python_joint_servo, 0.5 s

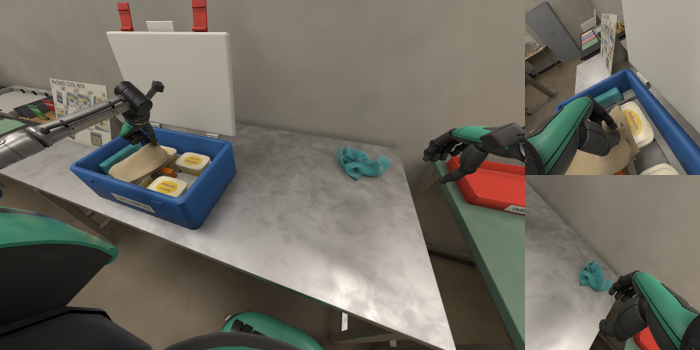R joints 57 67 -42 118 60 -66 30, 531 -236 1051, 17 4 -98, 95 26 18, 47, tips 15 16 124, 21 78 125, 4 77 125, -12 78 122, -28 80 109. L joints 58 81 -53 90 47 -87 104, 480 600 978, 20 0 -98, 4 -100 1, 0, tips 15 -38 123, 16 -56 124, 7 -45 63, -10 -43 56, -22 -42 51. Torso joints 275. Base. Head 20 40. Camera 120 29 1332, 66 26 -71, 34 -94 -3
right.servo_j([0.995, 1.169, -0.726, 2.056, 1.054, -1.145, 0.522])
right.gripper.move(0.047)
right.move_thumb(0.015, 0.016, 0.124)
right.move_index(0.021, 0.078, 0.125)
right.move_middle(0.004, 0.077, 0.125)
right.move_ring(-0.012, 0.078, 0.122)
right.move_little(-0.028, 0.080, 0.109)
left.servo_j([1.009, 1.418, -0.919, 1.575, 0.813, -1.515, 1.823])
left.gripper.move(0.000)
left.move_thumb(0.015, -0.038, 0.123)
left.move_index(0.016, -0.056, 0.124)
left.move_middle(0.007, -0.045, 0.063)
left.move_ring(-0.010, -0.043, 0.056)
left.move_little(-0.022, -0.042, 0.051)
torso.move(0.275)
base.move(0.000, 0.000, 0.000)
head.move(0.351, 0.697)

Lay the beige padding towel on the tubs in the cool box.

right.move_thumb(0.015, 0.015, 0.125)
right.move_ring(-0.013, 0.078, 0.122)
left.servo_j([0.993, 1.392, -0.927, 1.513, 0.796, -1.466, 1.809])
left.move_thumb(0.017, -0.051, 0.118)
left.move_index(0.018, -0.044, 0.119)
left.move_ring(-0.010, -0.043, 0.055)
